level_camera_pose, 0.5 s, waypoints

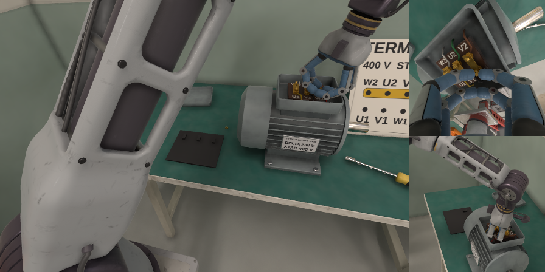R 258 305 465, -23 97 4, 67 19 -72, 5, tips 19 -10 130, 18 11 130, -18 6 129, -18 -6 129. Base. Camera 535, -5 68 73, 100 7 0
R565576366477597504567519428005t500500500i500500500m500500500r500500500 B500500500

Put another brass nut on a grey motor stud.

R564576368480597512536519409000t500505497i501495498m500497499r500503499
